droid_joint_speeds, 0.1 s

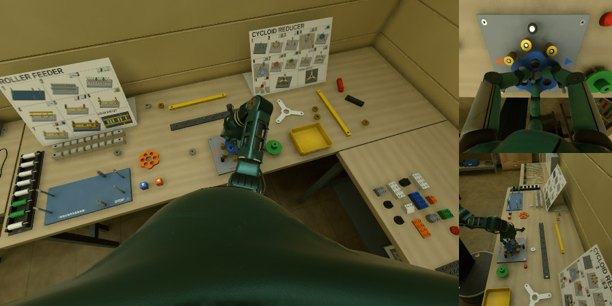R joints 17 28 79 41 -102 101, 532 -67 75, 0 0 -100, -30 -95 0, 23, tips 0 -18 150, 18 10 151, -18 10 151. Torso joints 716. Base. Camera 95 -5 792, 48 -4 -88, -8 -100 0

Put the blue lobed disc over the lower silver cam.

[0.00, -0.01, -0.15, -0.02, 0.13, -0.11, 0.95, 0.000, 0.000, 0.000, 0.000, 0.000, 0.000, 0.000, 0.000, 0.000, 0.000, 0.000, 0.000, 0.00]
